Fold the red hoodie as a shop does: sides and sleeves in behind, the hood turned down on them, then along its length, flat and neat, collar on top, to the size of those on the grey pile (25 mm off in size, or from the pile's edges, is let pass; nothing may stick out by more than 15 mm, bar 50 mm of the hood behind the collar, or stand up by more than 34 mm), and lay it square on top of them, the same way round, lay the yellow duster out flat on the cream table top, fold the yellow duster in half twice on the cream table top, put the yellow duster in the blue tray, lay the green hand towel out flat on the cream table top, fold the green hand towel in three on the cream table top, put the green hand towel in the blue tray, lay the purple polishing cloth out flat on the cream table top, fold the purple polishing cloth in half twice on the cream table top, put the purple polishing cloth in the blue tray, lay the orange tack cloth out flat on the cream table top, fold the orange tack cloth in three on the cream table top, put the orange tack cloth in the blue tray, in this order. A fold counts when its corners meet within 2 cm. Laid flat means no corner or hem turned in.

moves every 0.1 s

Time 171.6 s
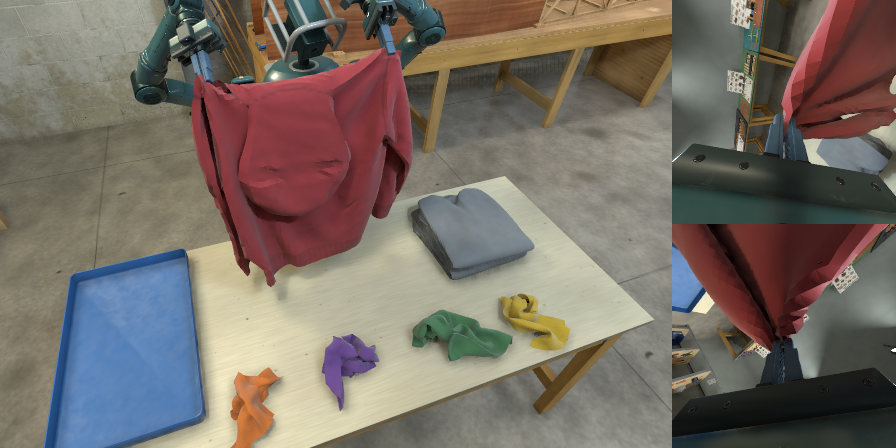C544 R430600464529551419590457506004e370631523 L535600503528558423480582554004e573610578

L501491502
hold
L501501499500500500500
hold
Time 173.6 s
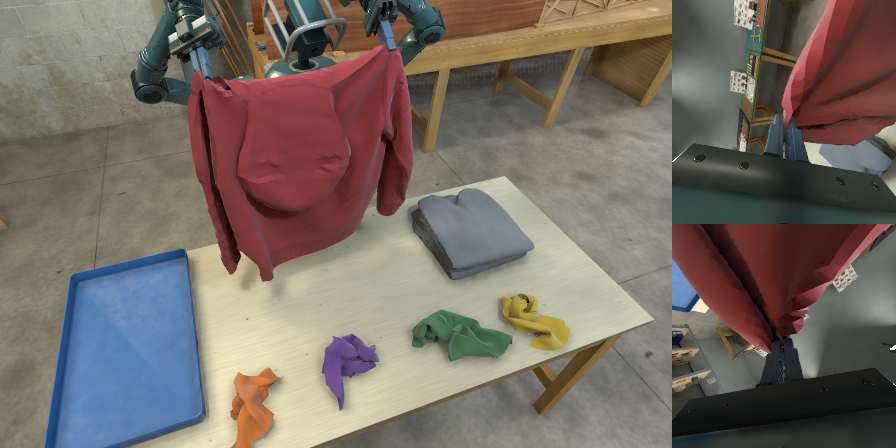C544 R430599464529551419590457506004e370631523 L536599502528557423480582554004e573610578

hold
hold
hold
hold
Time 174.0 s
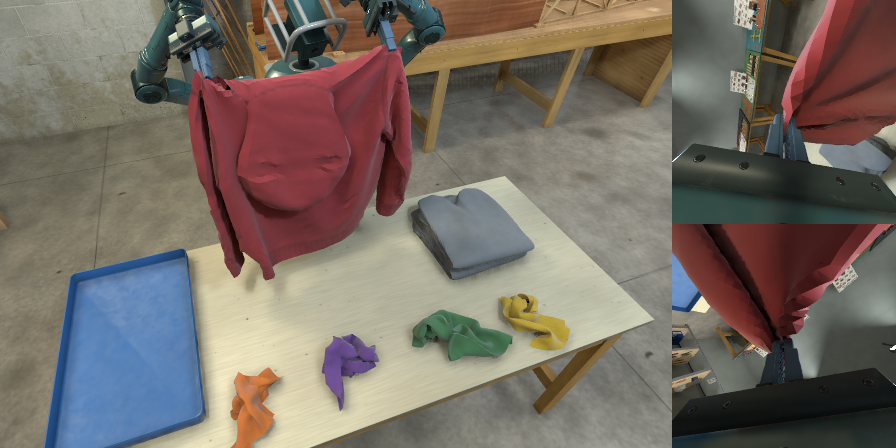C544 R430599464529551419590457506004e370631523 L536599502528557423480582554004e573610578

hold
hold
hold
hold
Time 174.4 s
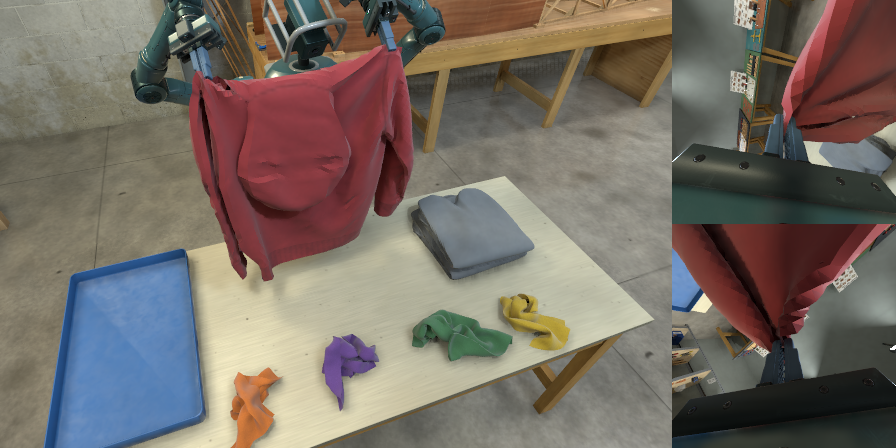C544 R430599464529551419590457506004e370631523 L536599502528557423480582554004e573610578

hold
hold
hold
hold
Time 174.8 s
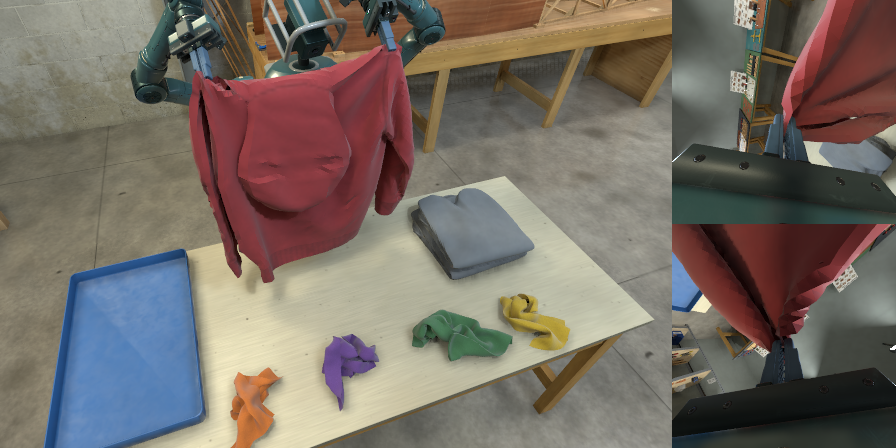C544 R430599464529551419590457506004e370631523 L536599502528557423480582554004e573610578

hold
hold
hold
hold
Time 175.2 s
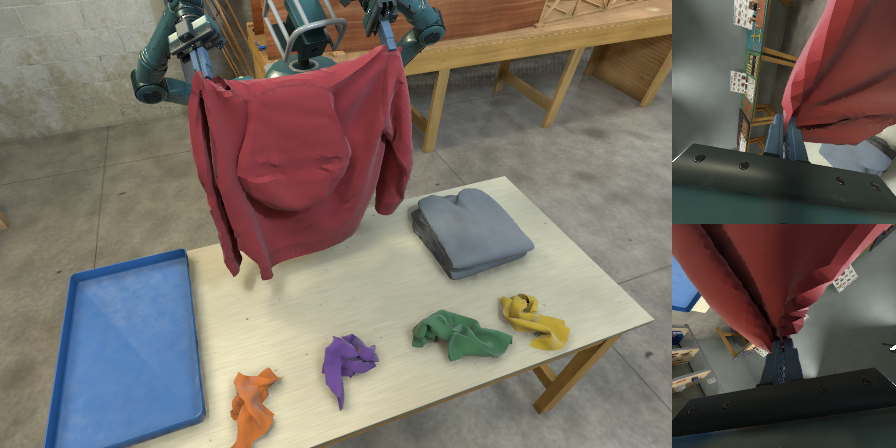C544 R430599464529551419590457506004e370631523 L536599502528557423480582554004e573610578

hold
B499500498
B499499493
B500499489
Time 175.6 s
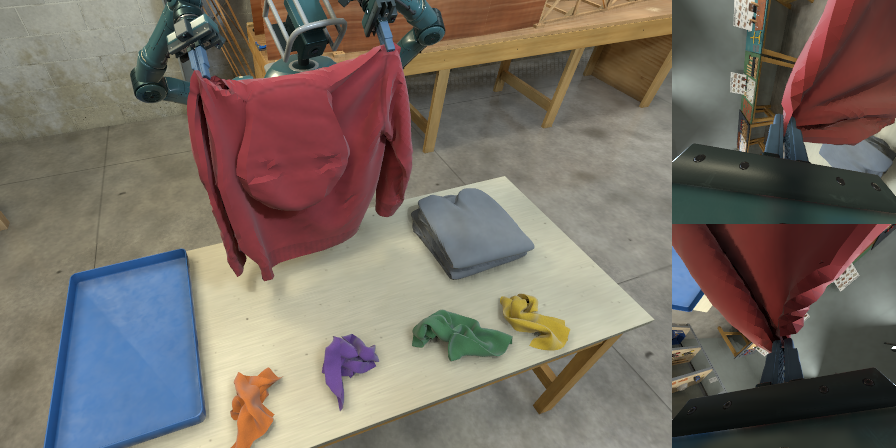C544 R428599465528551418590457504004e369631524 L534599502527557423481582554004e573610578

B500500492
hold
B500500499
B500499497
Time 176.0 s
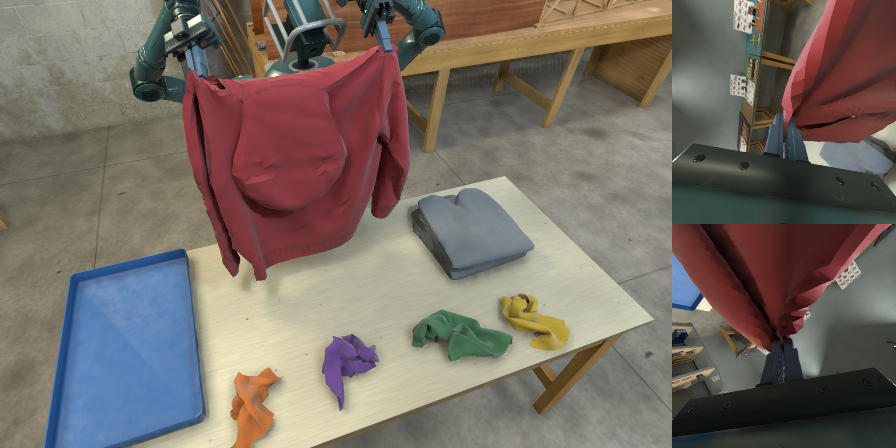C544 R427599465527551418590457503004e368631526 L533599501526557422482582554004e572610576

R499499500 B500499495
B500500494
B500500492
B499499491
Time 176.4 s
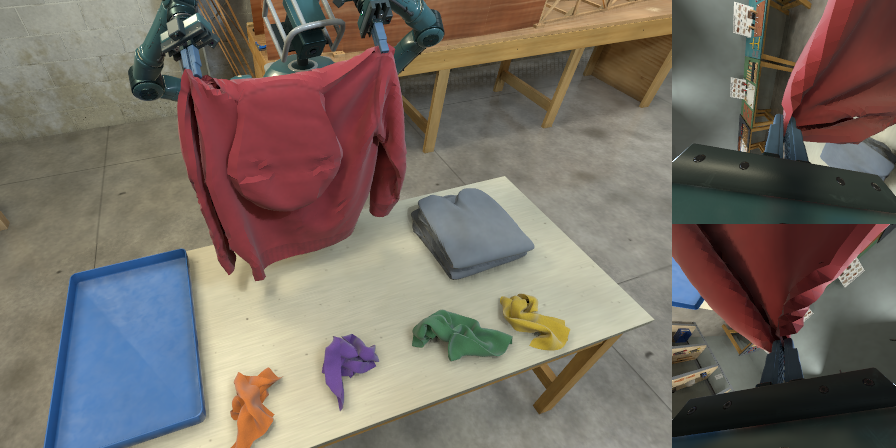C544 R424599466525551418590457501004e366631528 L531599500524557422483582555004e572610574

B499499490
B500499489
B500499487
B500499486
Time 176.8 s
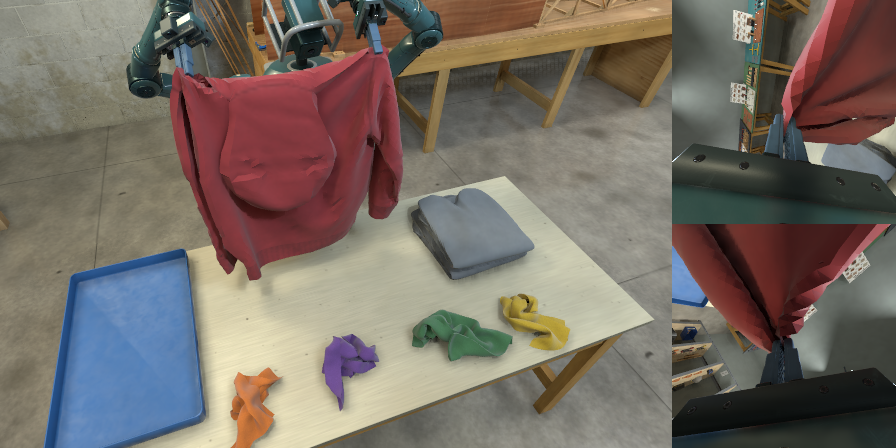C544 R418599468522551417590457498004e364631531 L526599497522557421485582555004e570610571

B499499486
B499499485
B499499484
B500499483
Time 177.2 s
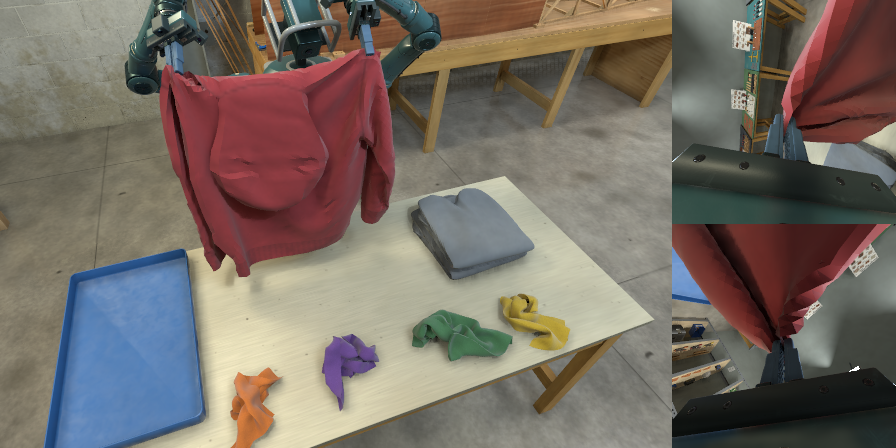C544 R412599471518551416590457494004e360631537 L521599495518557420488582556004e568610566

B500499483
B500499483
B499498483
B499498483
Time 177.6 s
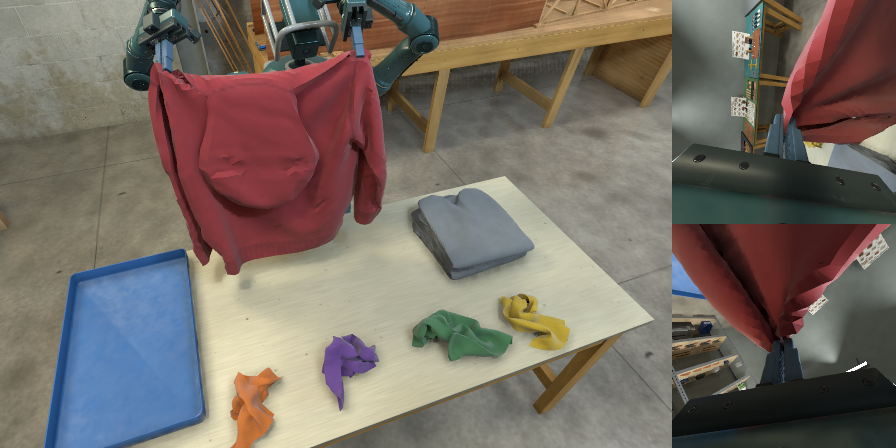C544 R405599473514551415590457490004e356631543 L516599493514557419490582556004e566610561

B499499483
B500499483
B500499484
B499499484
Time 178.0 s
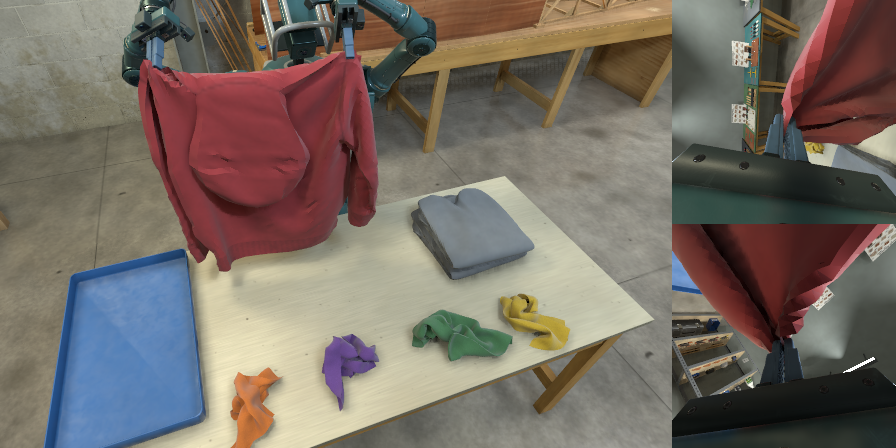C544 R398599477509551414589457484004e353631549 L509599491509557419493582557004e563610556

B499499485
B499499485
B500499486
B500499487
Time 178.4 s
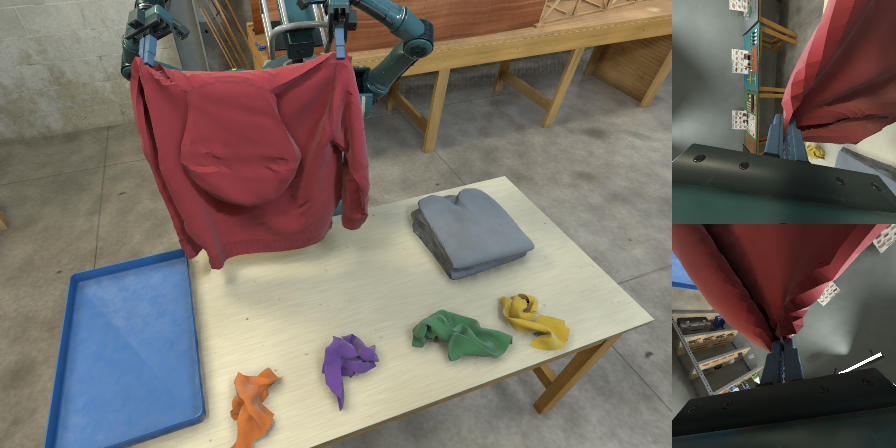C544 R392599481506550414588457480004e351631555 L503599489506557418496582557004e561610552

B500499489
B499499490
B499499491
B500499492
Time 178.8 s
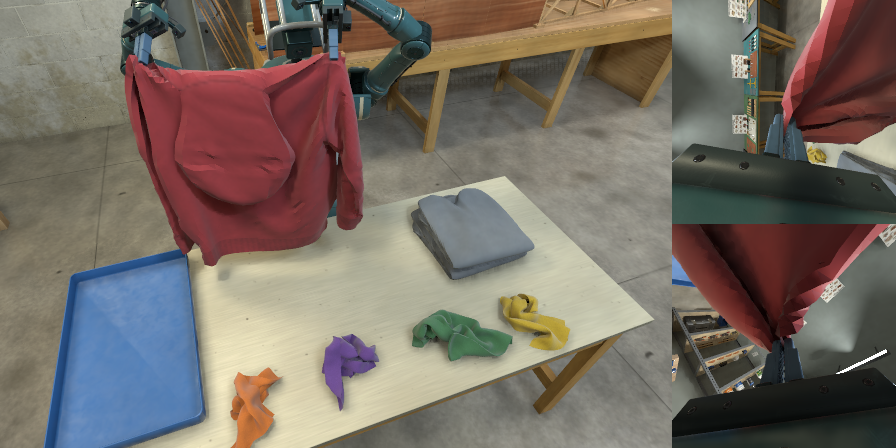C544 R388599484503550414587457478004e349631559 L500599489503557418498582557004e559610549

B500500493
B500500495
B500500497
B500499498
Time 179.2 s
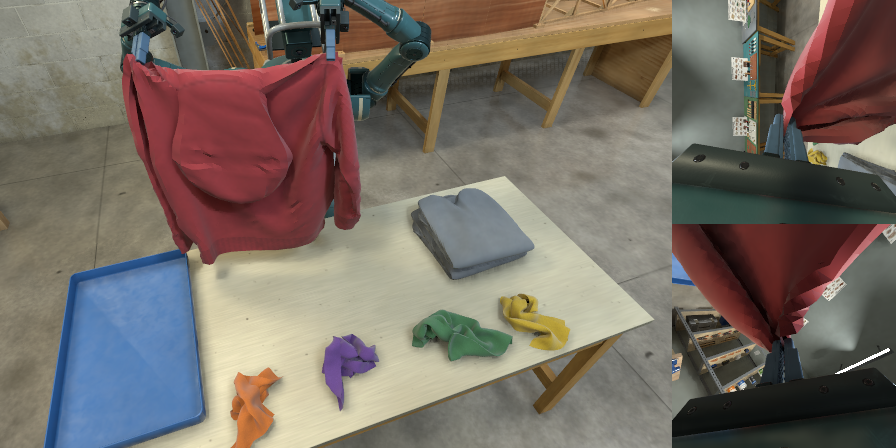C544 R386599485502551414587457476004e348631561 L498599488502557418499582557004e558610548

hold
hold
hold
hold
